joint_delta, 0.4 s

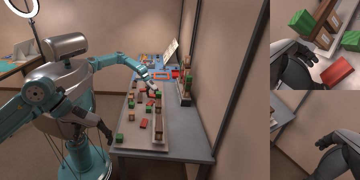R joints 129 80 -79 113 95 -89 23, 453 -371 332, 0 0 -100, 98 20 0, 96, tips 15 -12 123, 21 106 124, 4 106 125. L joints 85 74 -84 110 68 -48 24, 531 334 63, 0 0 -100, -95 32 0, 54, tips 15 -12 124, 21 -81 125, 4 -81 125. Torso joints 228. Base. Camera 698 -674 729, -25 82 -51, 96 28 -3

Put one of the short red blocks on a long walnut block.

L451484484476451554519501t500500500i500500500m500500500 B500500500
